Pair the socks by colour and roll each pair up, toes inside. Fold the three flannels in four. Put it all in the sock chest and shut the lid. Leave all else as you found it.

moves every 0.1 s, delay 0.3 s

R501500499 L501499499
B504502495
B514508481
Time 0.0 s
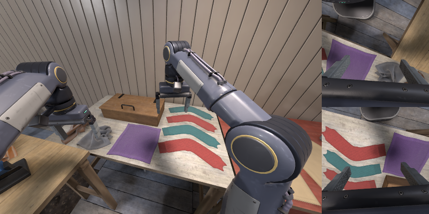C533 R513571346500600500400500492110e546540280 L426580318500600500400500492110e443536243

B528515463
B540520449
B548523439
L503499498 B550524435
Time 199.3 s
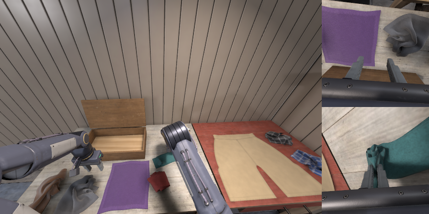C533 R536688371547588490414548518007e516580321 L416646321501600500400501493051e429539260

R490505502498494486500
R491506502499494487500
R493506501499495490500
R494505500499496492500
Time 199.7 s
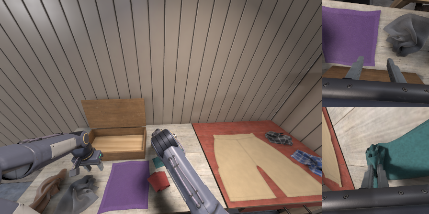C533 R531689372565576493425566509007e504591319 L416646321501600500400501493051e429539260

R497504500500498494500
R499502500
hold
hold
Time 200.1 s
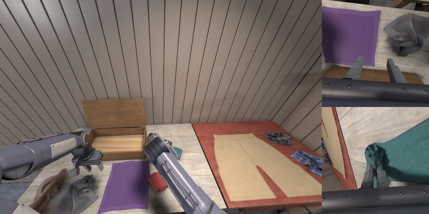C533 R528692373576565496435576503007e497601318 L416646321501600500400501493051e429539260

hold
R499500499500499498500
R497501499500498496500
R496502500499497495500
R496502500499498496500
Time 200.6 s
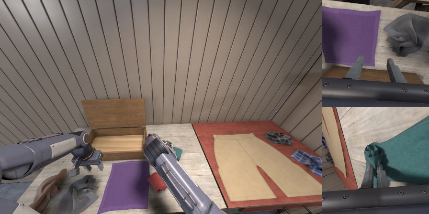C533 R528692373577564496436577503007e496603318 L416646321501600500400501493051e429539260

R497501499500499497500
hold
hold
hold
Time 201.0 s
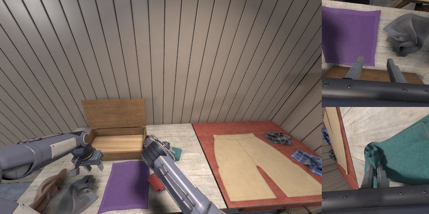C533 R526693373580559498441580500007e494607317 L416646321501600500400501493051e429539260

R501497500500500501518
R501495500
R499496500500499503500
R495498499500499507500
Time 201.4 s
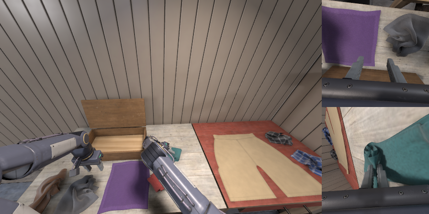C533 R526693373581558499442581501007e494608316 L416646321501600500400501493051e429539260

R492499499501500512500
R490498500501500515500
R490498500500500517500
R491497500500500518500
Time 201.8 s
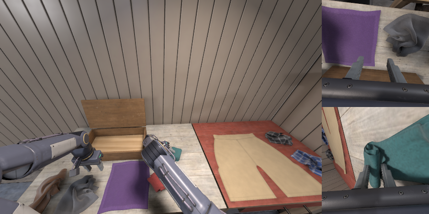C533 R524692373577564499436577500025e495604316 L416646321501600500400501493051e429539260

R494495500500500518503
R496492499500500517504
R498489499500500517500
R499487499500500518507
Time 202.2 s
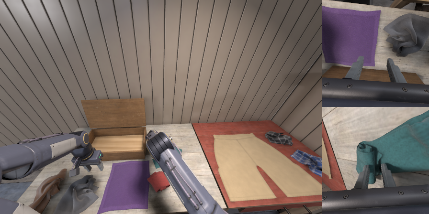C533 R520691374559581500419559500025e500593317 L416646321501600500400501493051e429539260

R500488499500500518500
R501490499500501517505
R504493499500500517500
R507494499500500517506
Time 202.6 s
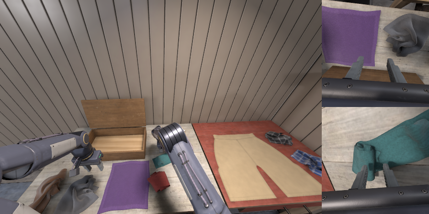C533 R519686374536593500407536500033e511580318 L416646321501600500400501493051e429539260

R513495499500500517500
R517495499500500517504
R518496498500500516500
R517497498501500514500
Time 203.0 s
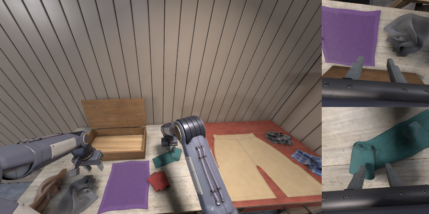C533 R520684374512599500401512501044e526572319 L416646321501600500400501493051e429539260

R514498498500500510500
R510499499500500507500
R505500499500500504500
R502500499500500501503
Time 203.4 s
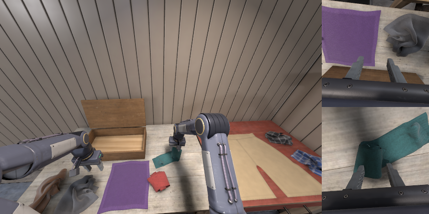C533 R527682373490600501400490500048e545568320 L416646321501600500400501493051e429539260

hold
hold
hold
hold
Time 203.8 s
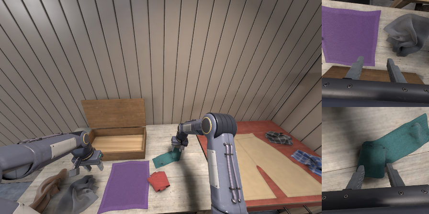C533 R529683373486599500401486500048e552568321 L416646321501600500400501493051e429539260

hold
hold
hold
R500500498
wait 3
R503501499500503501503
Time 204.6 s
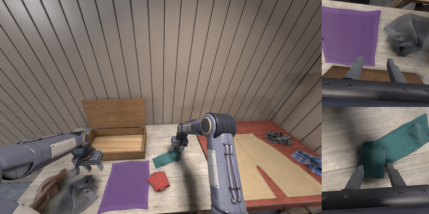C533 R529683373486599500401486500051e551568321 L416646321501600500400501493051e429539260

R507504499500505502509
R510508498500508502500
R511511498500510502500
R509515498500508502500
R507518498500506501500
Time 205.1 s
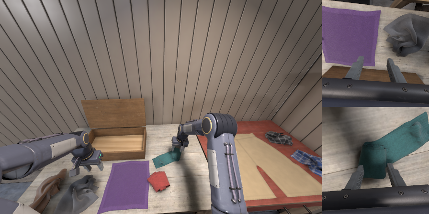C533 R530684373485599501401485504051e553568321 L416646321501600500400501493051e429539260

R504516498
R501514498
R499511499
R499508500
